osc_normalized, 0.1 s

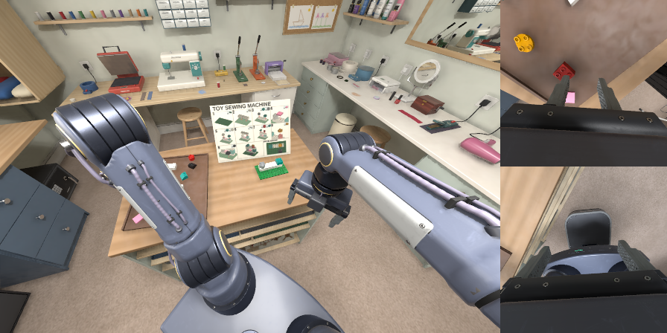R 307 29 263, 0 0 -100, 0 -100 0, 110. L 82 569 78, 1 0 -100, -11 -99 0, 45. Base. Camera 35 46 691, 54 37 -75, 57 -82 0

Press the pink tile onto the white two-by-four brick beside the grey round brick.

[0.000, 0.000, 0.000, 0.000, 0.000, 0.000, -1.00, -0.107, 0.058, -0.016, 0.002, 0.001, 0.022, 0.18, 0.000, 0.000, 0.000]
